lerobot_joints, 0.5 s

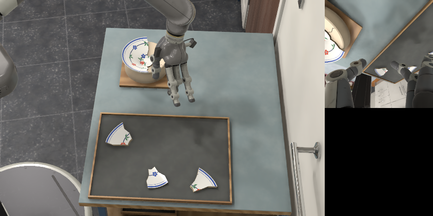R joints -11 69 -41 79 15 72 37, 606 -178 940, -28 -8 -96, -2 -100 9, 68, tips 0 -47 176, 30 121 160, 0 44 178, -30 121 160. Torso joints 933. Base. Camera -72 -1169 2359, 34 50 -79, 83 -56 0
{"j1.pos": -10.9, "j2.pos": 68.6, "j3.pos": -40.6, "j4.pos": 79.1, "j5.pos": 14.6, "j6.pos": 71.7, "j7.pos": 36.9, "grip.pos": 45, "thumb_x.pos": 0.0, "thumb_y.pos": -47.1, "thumb_z.pos": 175.6, "index_x.pos": 30.3, "index_y.pos": 121.2, "index_z.pos": 160.1, "middle_x.pos": 0.0, "middle_y.pos": 44.2, "middle_z.pos": 178.0, "ring_x.pos": -30.3, "ring_y.pos": 121.4, "ring_z.pos": 160.0, "t1.pos": 932.6, "forward.pos": 0.0, "left.pos": 0.0, "turn_left.pos": 0.0}

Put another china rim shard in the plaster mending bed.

{"j1.pos": 5.6, "j2.pos": 58.1, "j3.pos": -25.7, "j4.pos": 92.3, "j5.pos": 12.9, "j6.pos": 39.5, "j7.pos": -9.2, "grip.pos": 45, "thumb_x.pos": 0.0, "thumb_y.pos": -46.9, "thumb_z.pos": 175.7, "index_x.pos": 30.3, "index_y.pos": 125.3, "index_z.pos": 156.1, "middle_x.pos": 0.0, "middle_y.pos": 44.6, "middle_z.pos": 178.0, "ring_x.pos": -30.3, "ring_y.pos": 125.3, "ring_z.pos": 156.3, "t1.pos": 932.4, "forward.pos": 0.1, "left.pos": 0.0, "turn_left.pos": 0.0}
